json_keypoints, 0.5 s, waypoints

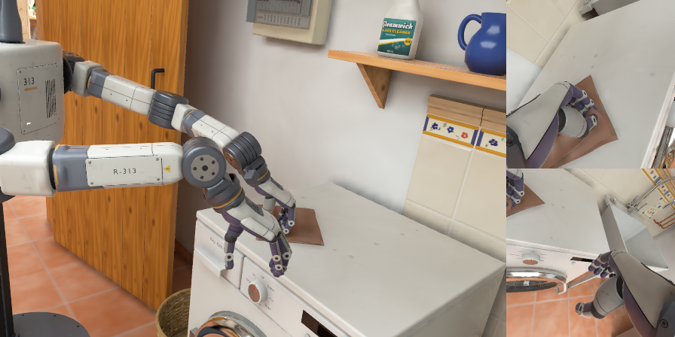R 730 -303 942, 0 0 -100, 96 28 0, 66, tips 15 7 125, 21 87 125, 4 87 125, -12 88 122, -27 90 109. L 757 -17 868, 0 0 -100, -98 -21 0, 0, tips 17 -44 121, 21 -60 123, 5 -55 125, -12 -56 122, -28 -58 109. Base. Camera 783 -977 1361, -10 94 -33, 98 14 11
{"right": {"points": [730.4, -303.0, 1062.0, 689.3, -314.6, 942.0, 771.5, -290.6, 942.0], "thumb": [15.0, 6.6, 124.5], "index": [20.7, 87.1, 125.5], "middle": [4.1, 87.3, 125.3], "ring": [-12.2, 87.7, 121.5], "little": [-27.4, 90.1, 108.9]}, "left": {"points": [756.6, -16.6, 988.4, 747.0, -18.6, 868.4, 766.6, -14.5, 868.5], "thumb": [16.9, -44.1, 121.0], "index": [21.1, -59.9, 123.5], "middle": [4.6, -54.5, 124.7], "ring": [-12.3, -55.5, 121.8], "little": [-27.5, -57.7, 109.4]}, "base": [0.0, 0.0, 0.000]}

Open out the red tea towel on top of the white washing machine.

{"right": {"points": [730.7, -303.3, 1061.9, 689.7, -314.9, 941.9, 771.6, -290.9, 941.9], "thumb": [14.6, 6.4, 124.6], "index": [20.6, 87.3, 125.5], "middle": [4.4, 86.8, 124.9], "ring": [-12.2, 87.5, 121.5], "little": [-27.4, 90.0, 109.0]}, "left": {"points": [753.7, -4.7, 1021.8, 743.8, -6.7, 901.8, 763.4, -2.6, 901.8], "thumb": [18.4, -65.4, 111.1], "index": [20.2, -48.9, 120.5], "middle": [4.2, -43.8, 121.3], "ring": [-12.2, -53.2, 121.8], "little": [-27.6, -54.8, 109.5]}, "base": [0.1, 0.0, 0.000]}
